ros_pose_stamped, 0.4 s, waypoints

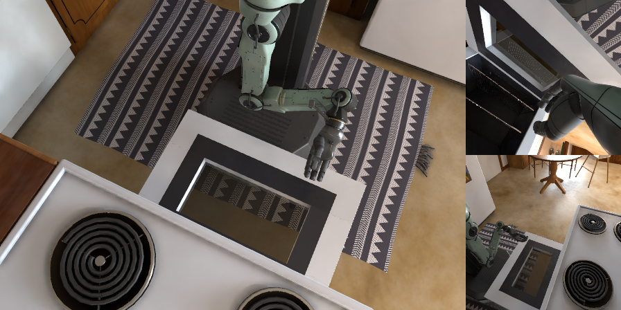R 308 293 568, 97 5 25, 25 1 -97, 32, tips 19 30 149, 27 81 150, 5 81 149, -16 83 145. Camera 828 262 1755, -35 -17 -92, -43 90 0
pose: {position: {x: 0.3075, y: 0.2934, z: 0.5677}, orientation: {x: -0.445, y: 0.420, z: -0.545, w: 0.573}}
gripper: {position: 0.0318}
thumb: {thumb_x: 0.0192, thumb_y: 0.0303, thumb_z: 0.1486}
index: {index_x: 0.0269, index_y: 0.0812, index_z: 0.1498}
middle: {middle_x: 0.0054, middle_y: 0.0813, middle_z: 0.1495}
ring: {ring_x: -0.0160, ring_y: 0.0826, ring_z: 0.1454}

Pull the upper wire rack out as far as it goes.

pose: {position: {x: 0.4564, y: 0.2415, z: 0.6016}, orientation: {x: -0.455, y: 0.456, z: -0.542, w: 0.540}}
gripper: {position: 0.0317}
thumb: {thumb_x: 0.0193, thumb_y: 0.0302, thumb_z: 0.1486}
index: {index_x: 0.0269, index_y: 0.0818, index_z: 0.1503}
middle: {middle_x: 0.0054, middle_y: 0.0818, middle_z: 0.1501}
ring: {ring_x: -0.0160, ring_y: 0.0820, ring_z: 0.1453}
